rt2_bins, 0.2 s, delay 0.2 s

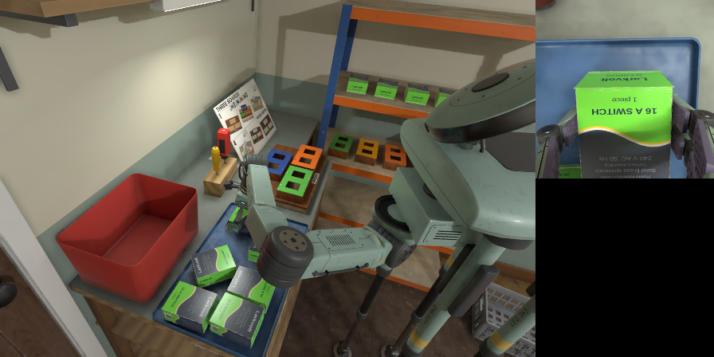R 640 -205 35, 16 -6 -99, -35 -94 -1, 84. Base. Camera 588 548 788, -3 -80 -60, -100 -1 6

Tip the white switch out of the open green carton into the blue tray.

0 109 129 139 138 155 128 93 128 128 128
